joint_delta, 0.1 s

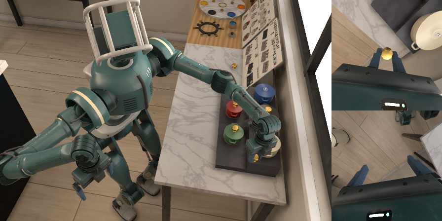R joints 51 92 -18 126 -68 115 -140, 275 -381 325, 0 0 -100, 0 100 0, 110. L joints 86 10 -70 43 73 -100 0, 624 133 205, 0 0 -100, 50 87 0, 31. Torso joints 405. Base. Camera 737 -598 1216, -41 52 -75, 78 63 1

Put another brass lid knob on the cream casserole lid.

R500499500500500500501500 L511508510496497480572470 B500500500
